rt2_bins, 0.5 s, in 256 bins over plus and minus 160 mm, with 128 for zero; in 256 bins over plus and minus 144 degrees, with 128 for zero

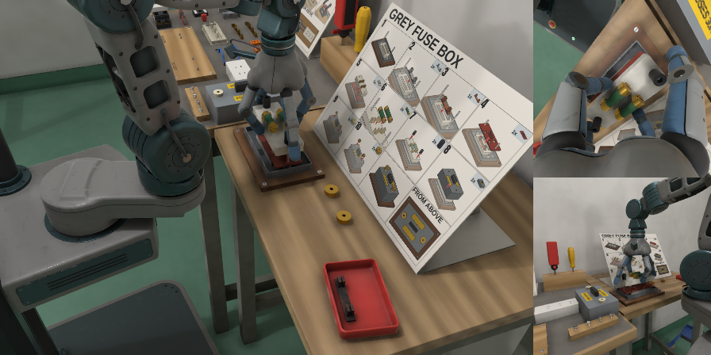R 437 -44 77, 0 0 -100, 98 -18 0, 50, tips 0 -34 157, 98 0 156, 0 35 157, -98 0 156. Base. Camera 29 -737 633, 37 66 -65, 87 -49 0

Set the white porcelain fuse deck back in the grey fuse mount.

0 128 128 119 128 128 128 199 128 128 128 128 128 128 128 128 128 128 128 128 128 128 128
